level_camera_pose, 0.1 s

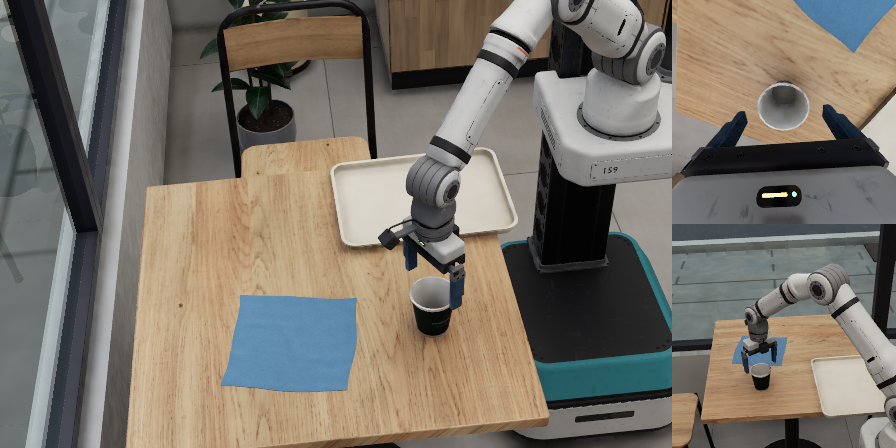R 93 1308 1291, 0 100 0, -58 1 82, 110. Camera 1421, -4 67 74, 100 6 0
R523827573500600500442501582110

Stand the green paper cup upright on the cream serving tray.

R523832572
